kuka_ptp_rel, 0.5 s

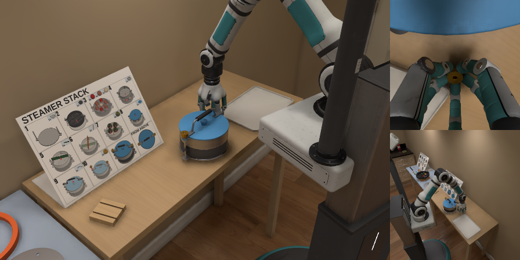R joints -14 39 112 0 29 24, 530 118 905, 0 0 -100, 99 -17 0, 22, tips 0 -19 146, 17 -6 146, 11 15 146, -10 16 146, -17 -6 147. Torso joints 774. Base. Camera -522 874 1763, 68 -44 -58, -55 -83 -2

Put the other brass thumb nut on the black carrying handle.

PTP_REL {A1 -0.02, A2 -8.57, A3 1.44, A4 -0.01, A5 7.01, A6 -13.96}
GRIP(6.9)
SET_thumb({thumb_x 0.0, thumb_y 0.3, thumb_z -1.5})
SET_index({index_x -1.1, index_y 1.1, index_z -0.1})
SET_middle({middle_x -1.0, middle_y -1.1, middle_z -0.9})
SET_ring({ring_x 0.4, ring_y -1.0, ring_z -0.8})
